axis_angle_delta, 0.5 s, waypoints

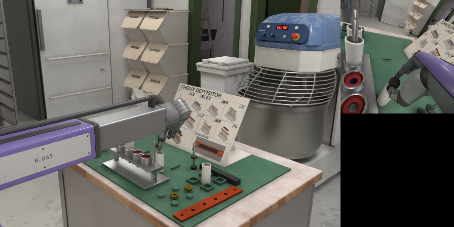R 800 184 1024, -15 24 -96, 64 76 9, 5, tips 15 29 121, 16 66 122, 7 33 70, -8 29 64, -17 31 56. Base. Camera -36 -784 1550, 65 70 -30, 74 -68 0

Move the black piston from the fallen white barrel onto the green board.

position: 0.7 0.2 0.0; rotation: -0.05 0.46 -0.89 1.7; gripper: 0.0; thumb: 0.1 1.0 -0.3; index: 0.2 -1.1 -0.2; middle: 0.0 0.0 -0.1; ring: 0.0 0.0 -0.2; little: 0.1 0.0 0.1
base: 0.0 0.0 0.0
